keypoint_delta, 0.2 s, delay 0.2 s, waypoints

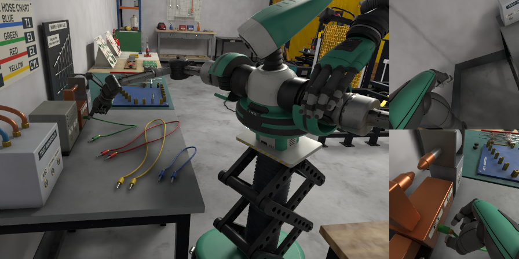R -454 463 1249, -51 84 -20, -16 13 98, 12, tips 15 28 125, 15 66 125, 6 43 74, -10 40 66, -21 39 59. L 269 158 555, 0 100 0, 81 0 58, 96, tips 15 12 123, 21 -106 124, 4 -106 125, -13 -107 122, -28 -104 102. Base. Camera 520, 2 38 93, 100 -5 0

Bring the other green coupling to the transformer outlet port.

R511479502499501504501500496t500500500i500500500m500500499r500500500l500500500 L500500500 B500500500
